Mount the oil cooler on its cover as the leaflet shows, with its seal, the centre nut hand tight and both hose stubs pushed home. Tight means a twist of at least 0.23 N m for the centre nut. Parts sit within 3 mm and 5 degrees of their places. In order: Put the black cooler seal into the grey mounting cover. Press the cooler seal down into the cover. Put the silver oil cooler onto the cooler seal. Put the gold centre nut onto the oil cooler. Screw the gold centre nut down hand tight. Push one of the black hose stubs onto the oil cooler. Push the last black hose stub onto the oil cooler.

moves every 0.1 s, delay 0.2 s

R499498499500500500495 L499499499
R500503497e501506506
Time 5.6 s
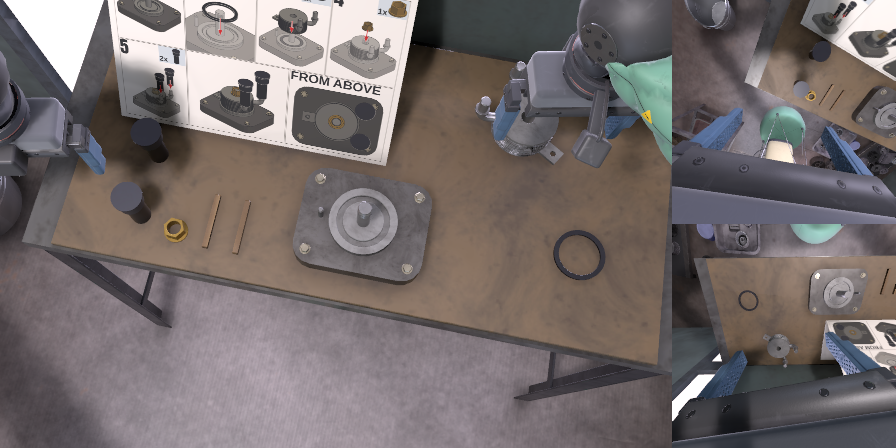C574 R558679331500600500400500498110e626654228 L416695326500600500600500502110e303661274

R503512496500500500483e506517507
R508523494e511525504
R512534491500500500487e513527498
R513542489e516535496
R514545489500500500487e516540497
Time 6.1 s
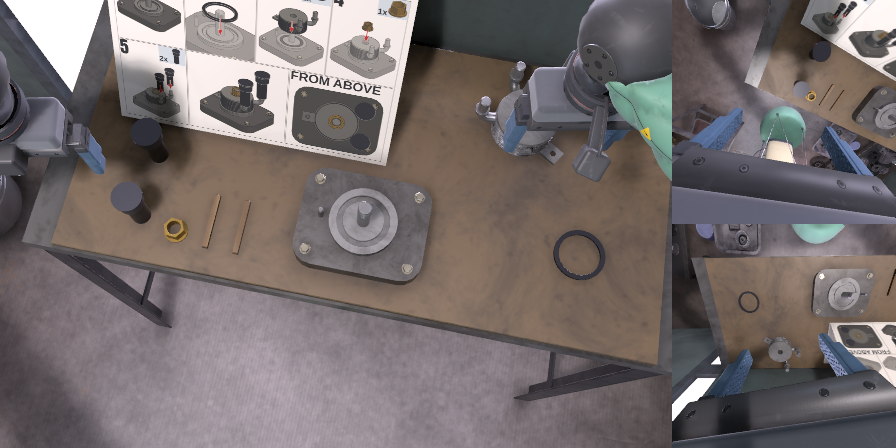C574 R561687329500600500400500498083e629661228 L416695326500600500600500502110e303661274

R515547489e515538493
R515546488500500500487e512532490
R514545488e511529488
R514545489500500500488e510528488
R514546489e509527487
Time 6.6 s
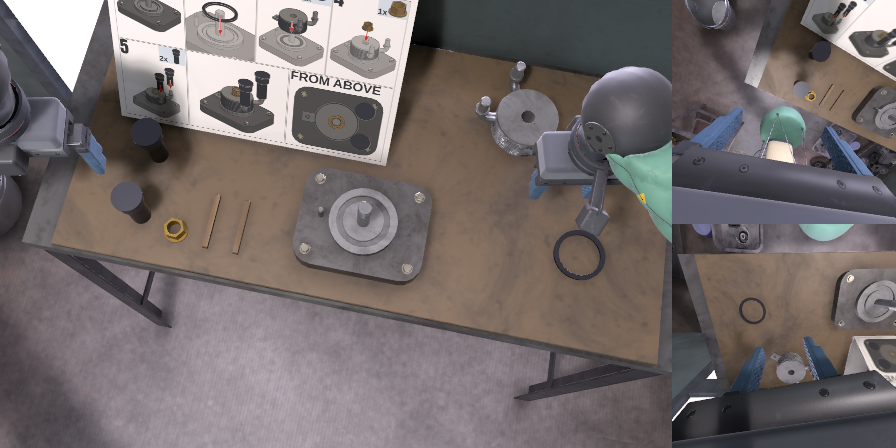C574 R569712324500600500400500498054e638680222 L416695326500600500600500502110e303661274

R515548489500500500482e508528487
R514543490e507528488
R513540490e505526490
R511533491e504522491
R507523493e502514495
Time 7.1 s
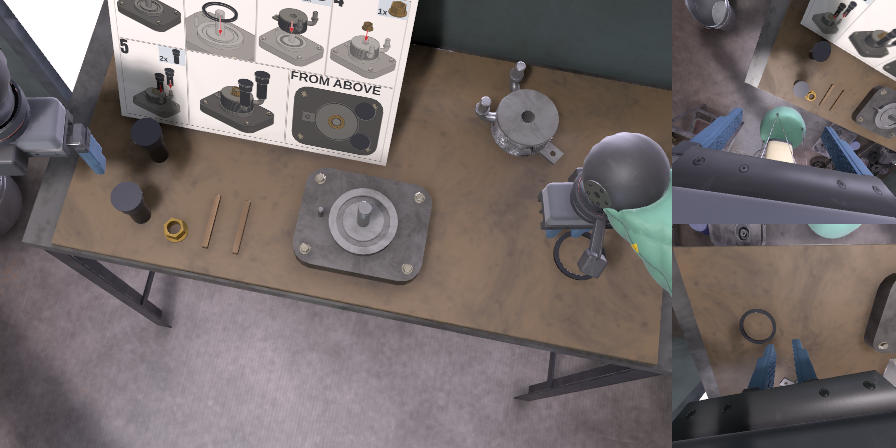C574 R578738319500600500400500498024e644697213 L416695326500600500600500502110e303661274

R504514495e501508498
R502507498
R501503498
hold
hold
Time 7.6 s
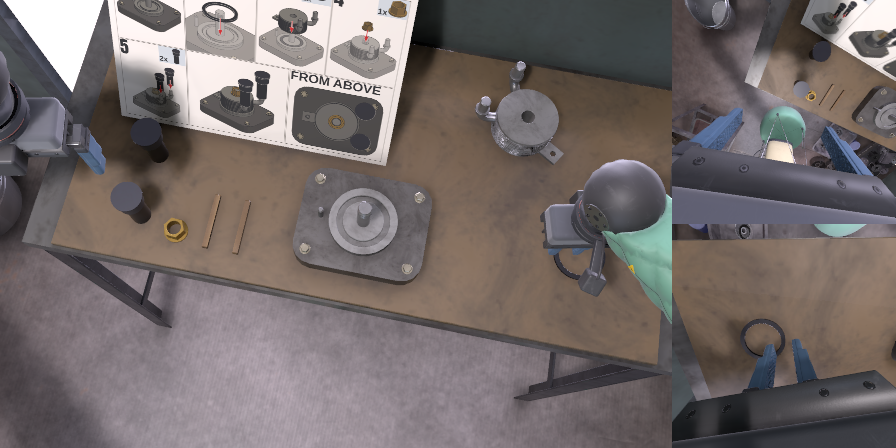C574 R581748317500600500400500498024e645706209 L416695326500600500600500503110e303661274

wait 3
R498497499
R498496498
hold
R499498499
hold
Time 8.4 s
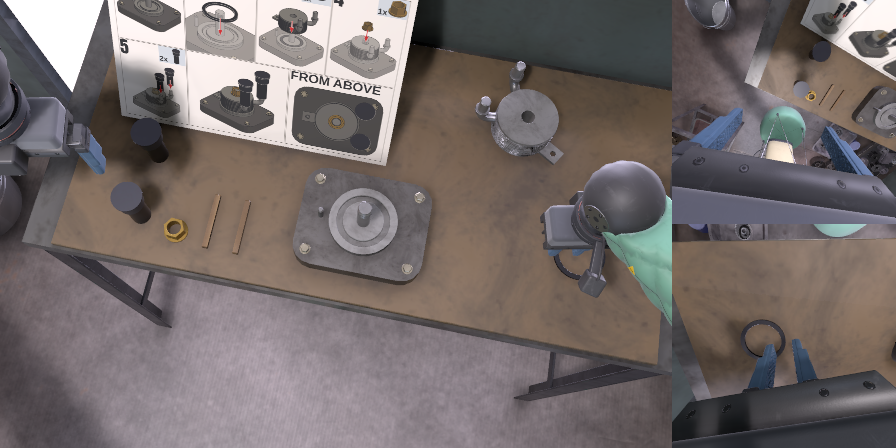C574 R581748316500600500400500498024e645706208 L416695326500600500600500502110e303661274

R499500499
R500509499
R500519500
R500522500
R500518499
R499510498
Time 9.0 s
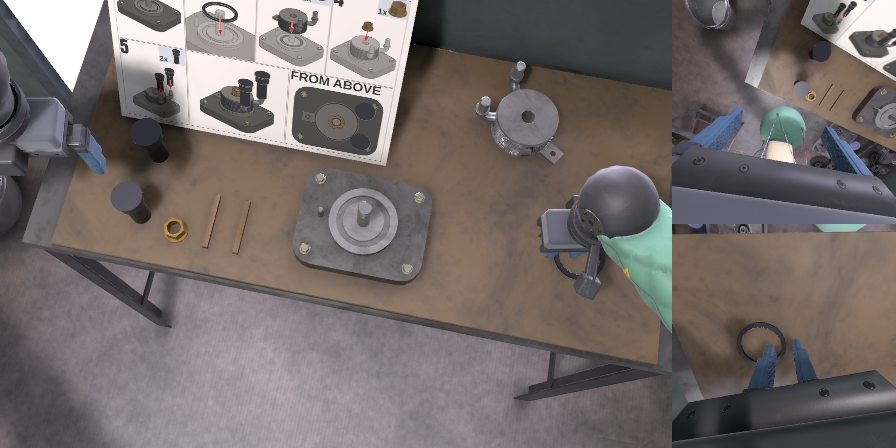C574 R581754317500600500400500498024e645707208 L416695326500600500600500502110e303661274

hold
hold
R499498500501500499476
hold
R499498499500500500500
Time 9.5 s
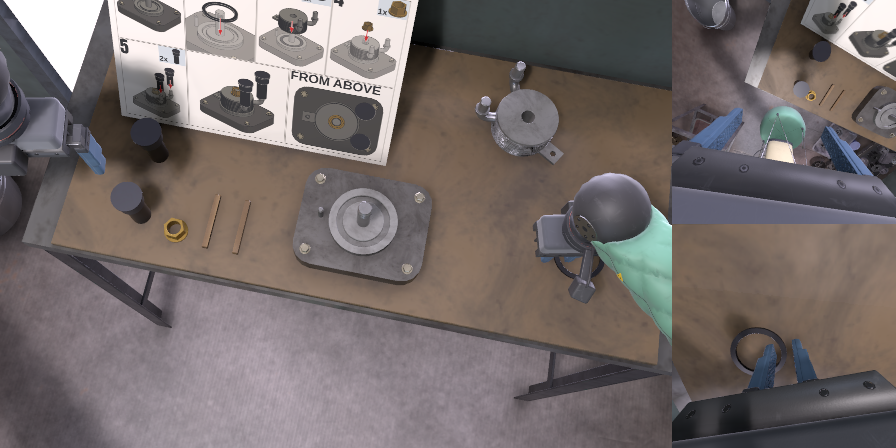C574 R581758316500600500400500498024e646708208 L416695326500600500600500502110e303661274

hold
hold
hold
R496486499
R490474500
R473472502
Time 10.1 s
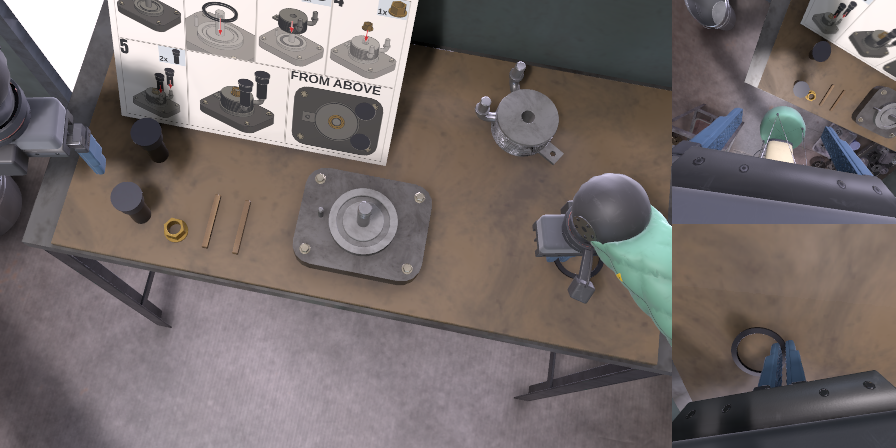C574 R581758316500600500400500498007e646708208 L416695326500600500600500502110e303661274

R456476505e491470534
R447479506e488465540
R446480506e486465540
R446481505
R447480505
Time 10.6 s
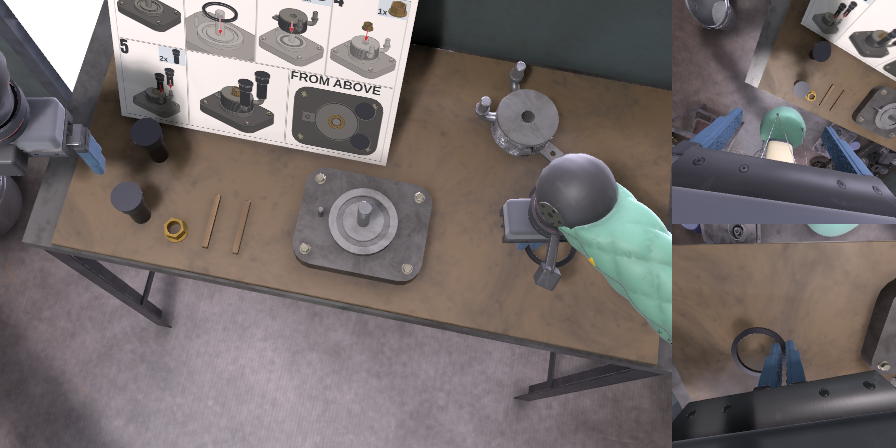C574 R565746319501600500400501498007e642697219 L416695326500600500600500503110e303661274

R446480505
R445480506e475467543
R445480506e472465542
R445479506e470467541
R446480505e467470541
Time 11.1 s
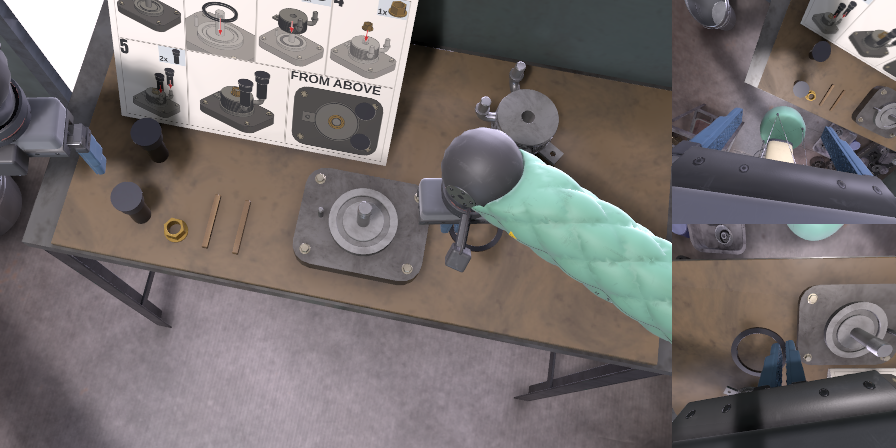C574 R536737322500600500400500498007e632680240 L416695326500600500600500502110e303661274

R447482505e466472539
R451486505e466477537
R457492504e469483533
R473503502e480493523
R488510500
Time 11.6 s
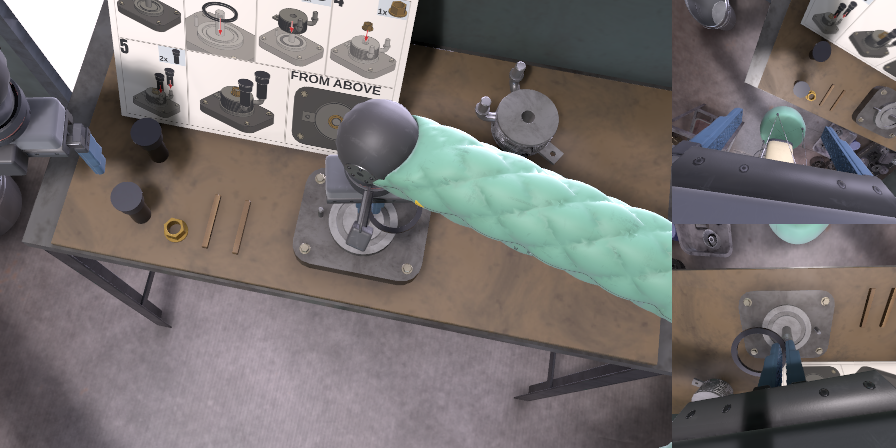C574 R508727325501600500400501498007e615664259 L416695326500600500600500502110e303661274

R497508499
R500502499
R500499499
hold
hold
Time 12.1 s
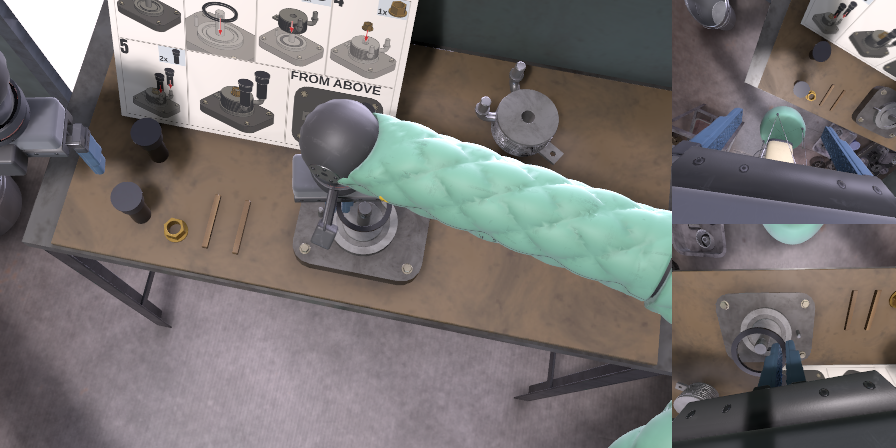C574 R500730326500600500400500498007e610662265 L416695326500600500600500502110e303661274

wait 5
R500499499
hold
hold
hold
R501504498
R501511498
R501520499
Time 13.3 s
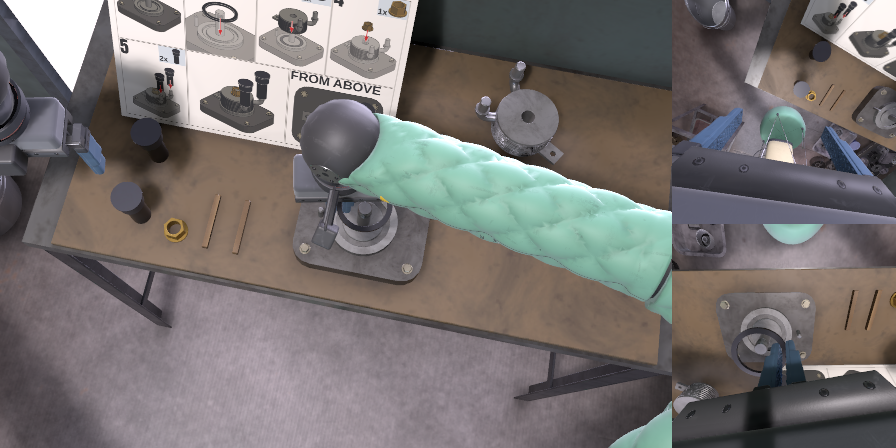C574 R501731326500600500400500498007e610662265 L416695326500600500600500502110e303661274

R500526499e498510509
R499527499e497508509
R499523499
R499517499
R500511499
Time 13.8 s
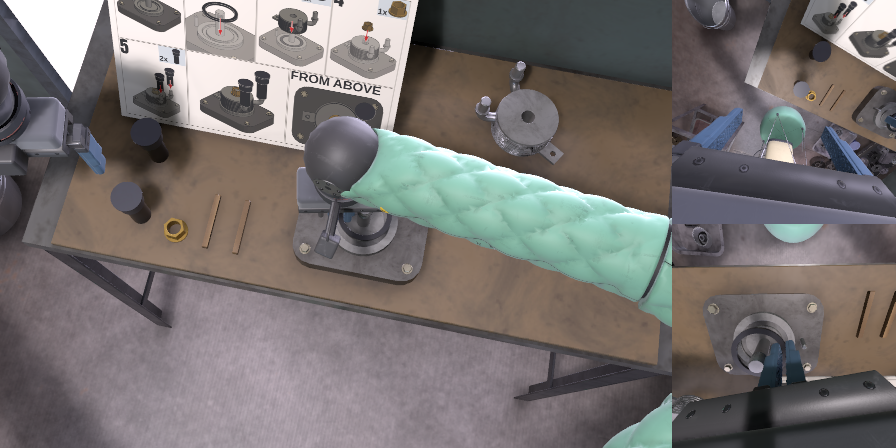C574 R501742326500600500400500498007e611666267 L416695326500600500600500502110e303661274

R500504499
hold
hold
R499500499
R499500499500500500510
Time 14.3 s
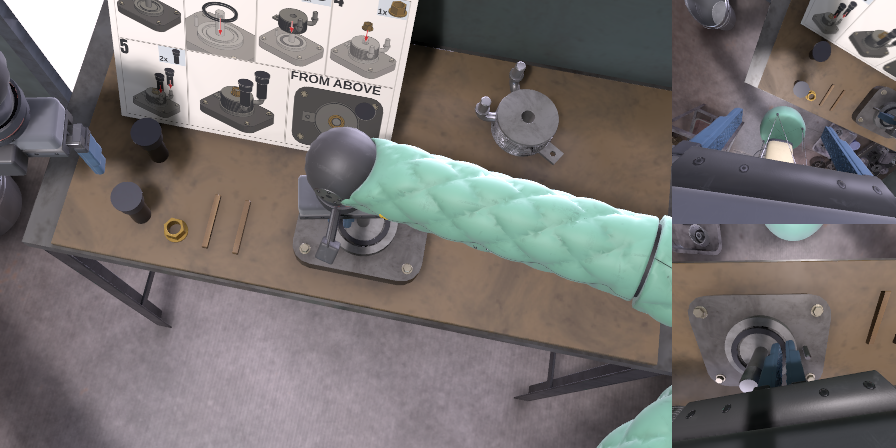C574 R501748326500600500400500498007e611669268 L416695326500600500600500502110e303661274

R499500499500500500506
hold
hold
hold
hold
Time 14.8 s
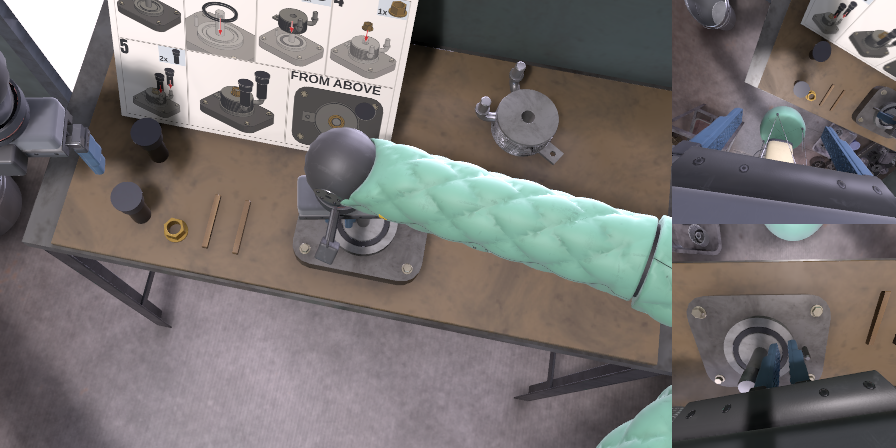C574 R501748326500600500400500498013e611669268 L416695326500600500600500502110e303661274

R499488499 L501501499500493500500
R499474499e497491499 L502504498500484500494
R500459499e497485495 L504508498500472500500
R503452500500501500510e498485493 L506512498501462500489
R514456507500505500500e502491491 L508515498501455500500
R527468515500509500524e507498489 L509515498500453500494
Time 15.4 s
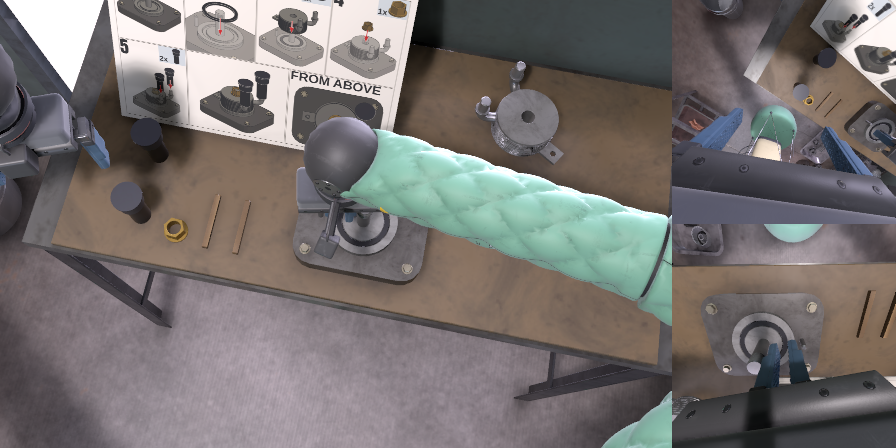C574 R501739326500600500400500498013e611665266 L417697326500600499597500525104e303660274

R538484522500512500500e511506489 L510516499500452500500
R544499525500513500513e512512491 L509515499500453500495
R546506526500514499500e512514492 L509515499501451500500
R544506524500514499514e509513494 L508515499501452500495
R545506525500515499500e508512495 L507515498501452499500e512489502
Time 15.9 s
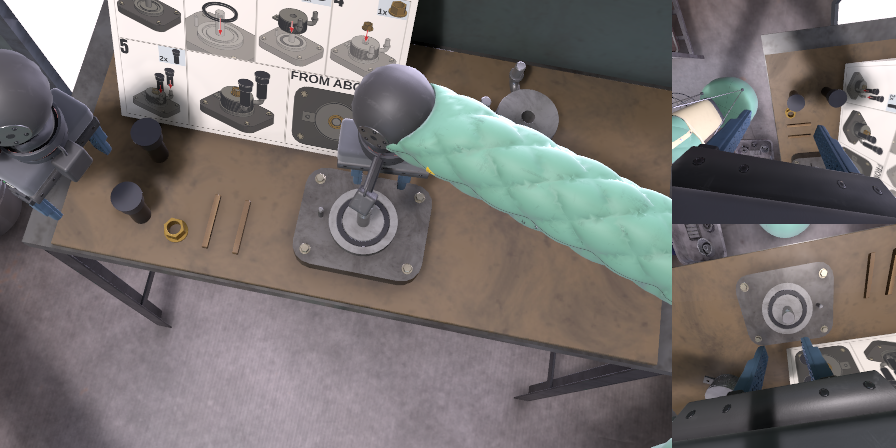C574 R517726335499600500401499515050e617665258 L422706325499600499542501591088e307653273

R544505525501515500513e507511496 L507515498500452499495e512488503
R543506525501514500500e505510498 L508515498500452499500e514488504
R545506525501514499514e503509500 L508516498500452500495e516488504
R545506526500514499500e502508502 L508516499500452500500e518486504
R543506525500514499511e500507504 L508515499501453500495e518486504
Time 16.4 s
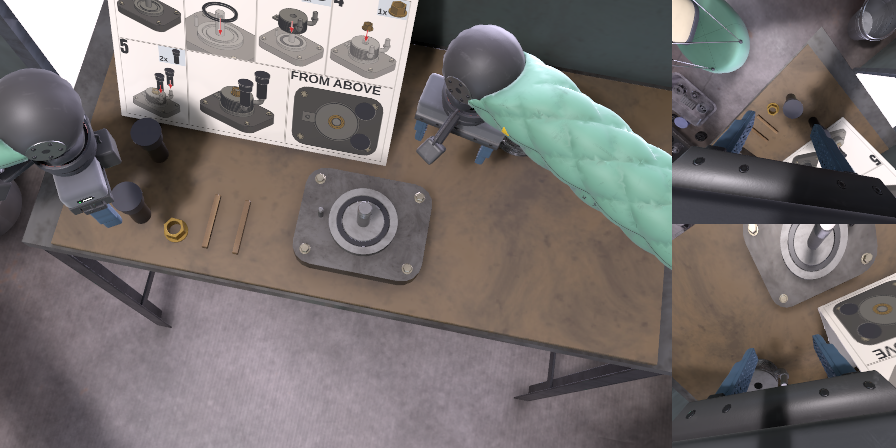C574 R541730349499600500409499541077e623671252 L427716325500600500455500589078e313645272

R542505524501514499500e499507505 L508515499501451500500e520485504
R537504521501512499508e498506506 L508516498500452500495e521486504
R529503516500510500500e497504508 L508515498500453500500e523484504
R521502512500507500500e496502508 L507515498500452500495e525484504
R513500507501504499500 L508515499501451500500e527483503
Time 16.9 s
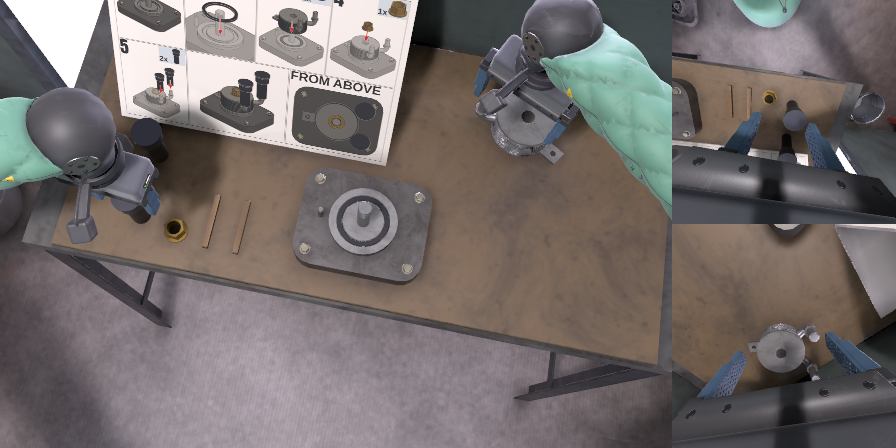C574 R565734363500600500422500563110e625675251 L432725325500600500402500520063e322636272

R506499503501502499500 L508516499501452500490e530483504
R502498501 L508517499500452500500e532482504
L508519498500452500500e531487506
L507520499500456500500e515508517
L506521499500462500500e504521524
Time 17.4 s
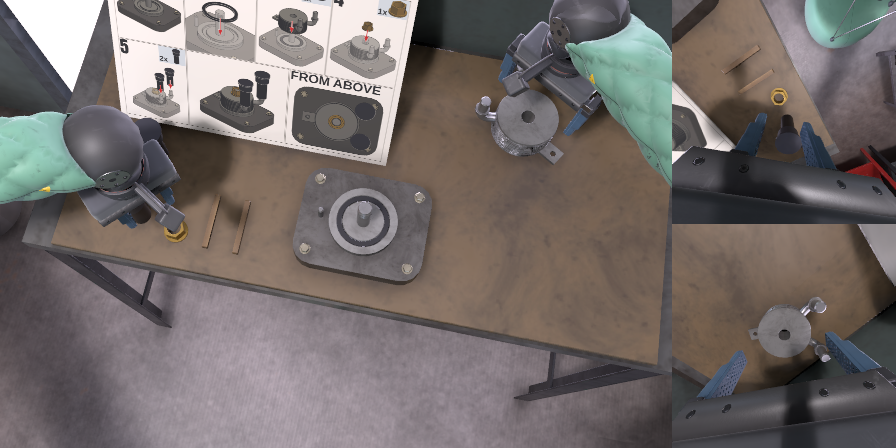C574 R572735367500600500427500568110e625676252 L437734325500600500424500435048e335625271

L502520500500474500500e505517520
L501516499501487500500e509509513
L501508498501495500500e508506509
Le505505507
L499499498500500500500
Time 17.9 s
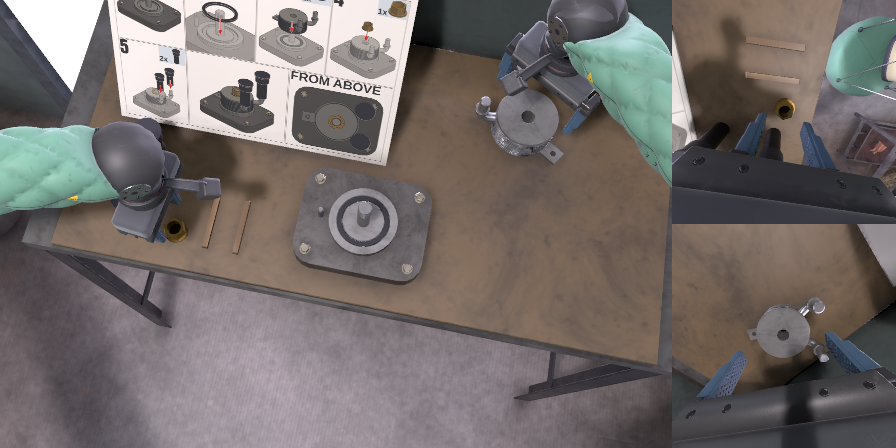C574 R571735368500600500427500568110e625676252 L439745325500600500472500404048e340628277

hold
hold
hold
hold
hold
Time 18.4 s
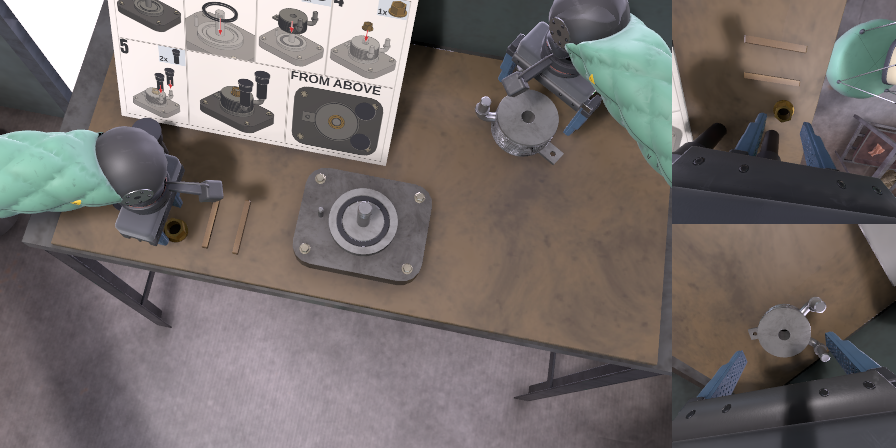C574 R572735367500600500427500568110e625676252 L440746325500600500473500404048e340628277

L499498498
L499497498
hold
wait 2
R499510499
R499524499
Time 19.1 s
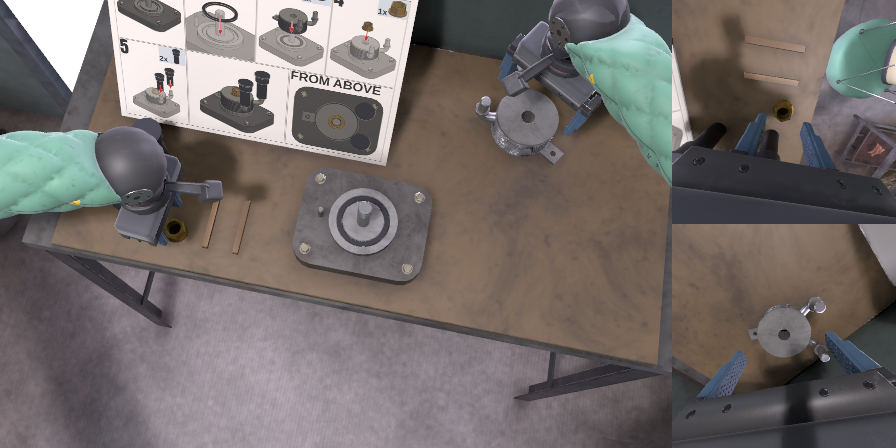C574 R572735367500600500427500568110e625676252 L440746325500600500473500404048e340628277

R499532499
R499533499
R499528498e501520509
R499518498e500516508
R500509498e498509508
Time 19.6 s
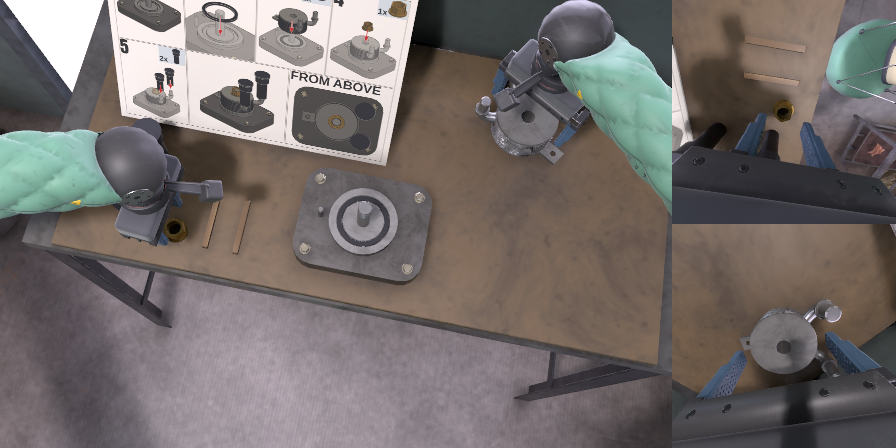C574 R572748368500600500427500568110e626681253 L440746325500600500473500404048e340628277

hold
hold
R499498499500501500472
hold
R499498499500500500500
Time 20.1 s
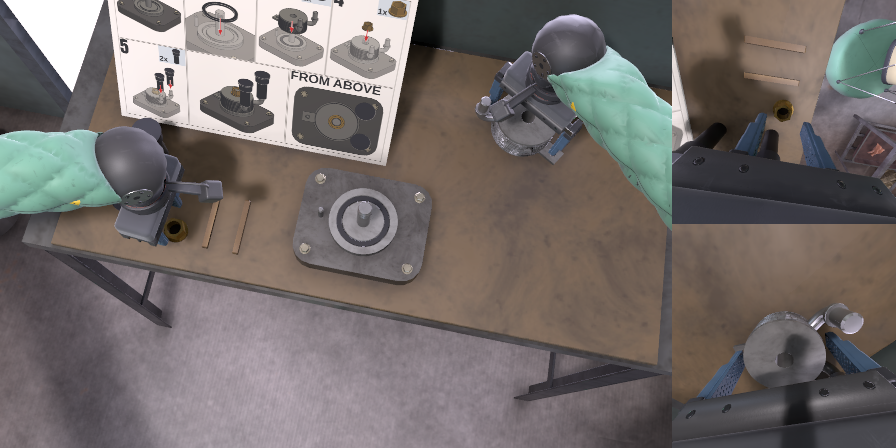C574 R572754367500600500427500568110e627685253 L440746325500600500473500404048e340628277

hold
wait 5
R498498500
hold
hold
hold
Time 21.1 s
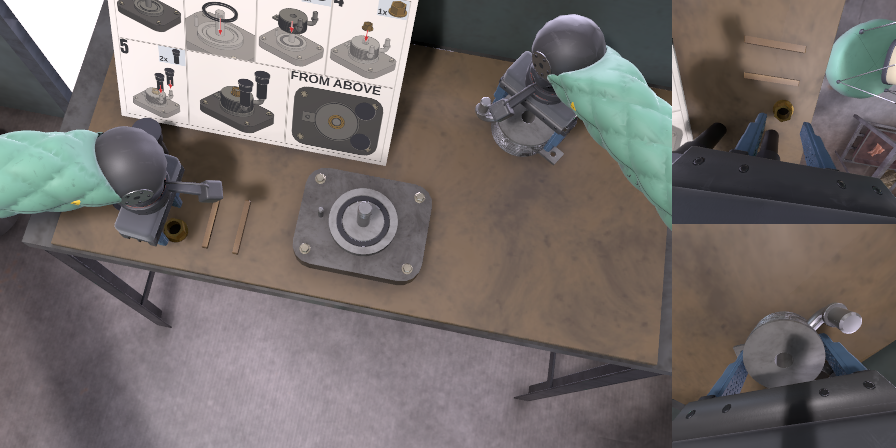C574 R572754367500600500427500569092e627685254 L440746325500600500473500404048e340628277

R498486497500502500500
R495475495500505500500
R486472490500515500500
R476475485500526500500
R471478482500531500500e495488503
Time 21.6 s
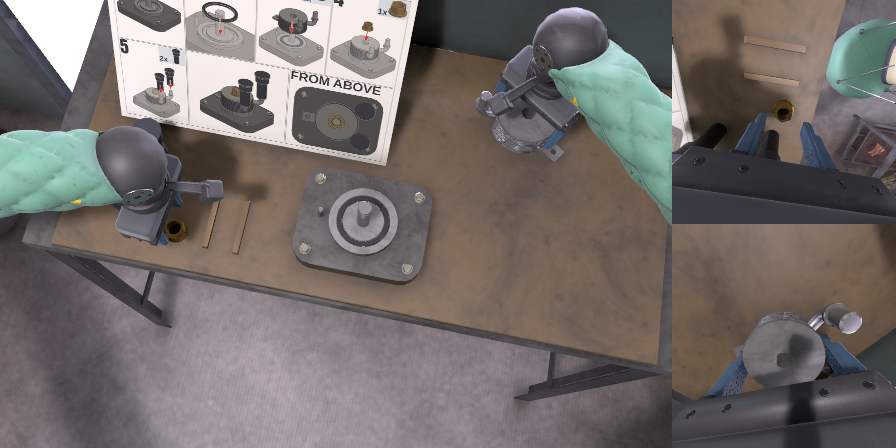C574 R570748366500600500432500573092e627684253 L440746325499600500473500404048e340628277

R472482482500532500500e495488503
R473483482500532500500e495489503
R473483481500532500500e494490504
R472483481500532500500e494489504
R472482481500532500500e493488505
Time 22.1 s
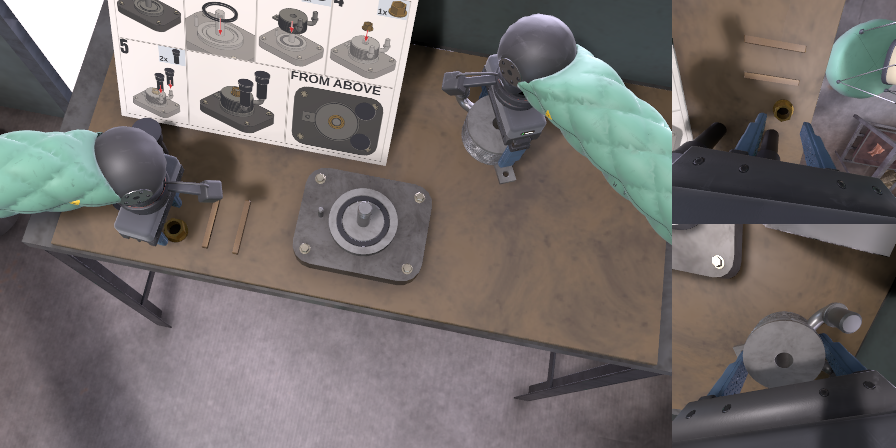C574 R556739357500600500483500599092e626678251 L440746325500600500473500404048e340628277

R472482482500531500500e493489506
R471482481500532500500e492487506
R472483481500532500500e491486506
R473483482500532500500e491485505
R473483482500532500500e490485506
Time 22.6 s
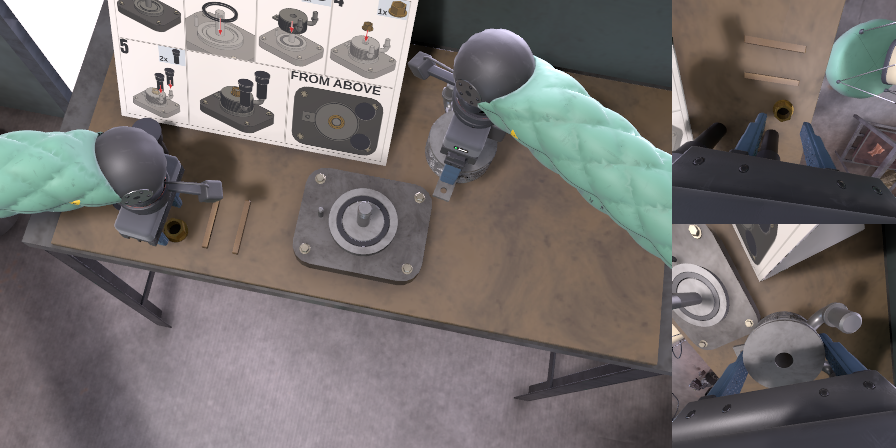C574 R541731347500600500543500590092e624671251 L440746325500600500473500404048e340628277

R472482482500532500500e489483507
R472483481500532500500e488483507
R472483481500532500500e488482506
R472483481500532500500e486481506
R472483481500532500500e485480506
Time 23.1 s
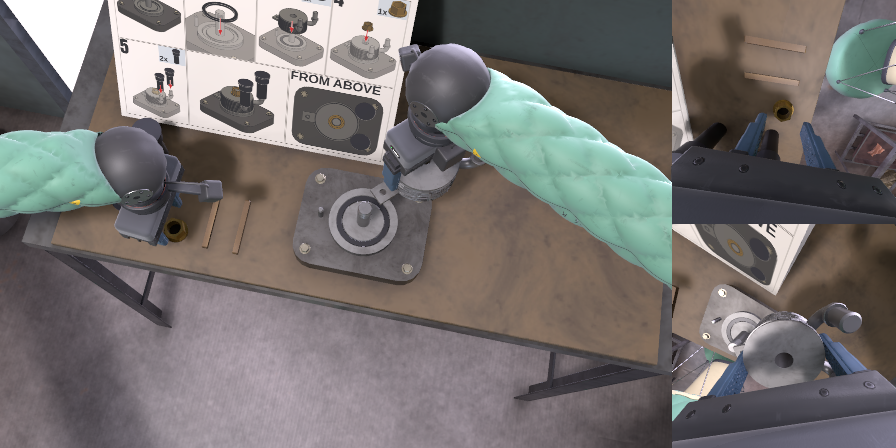C574 R527724338500600500586500550092e620662251 L440746325500600500473500404048e340628277

R472486482500532500500e485481507
R473491482500531500500e485481507
R478504485500525500500
R484517489500519500500e493505514
R491519494500510500500e500518516
